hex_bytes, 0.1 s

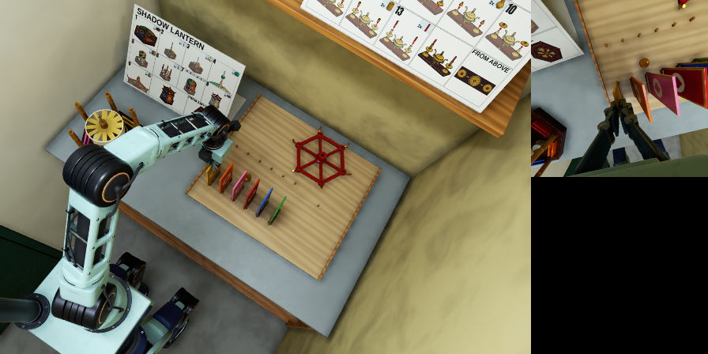R -28 1177 461, -1 100 -1, 84 0 -54, 4. Base. Camera 1321, 11 93 34, 99 -12 0

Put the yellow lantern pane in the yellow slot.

8027E67197FF7FD7E7FFF800800800
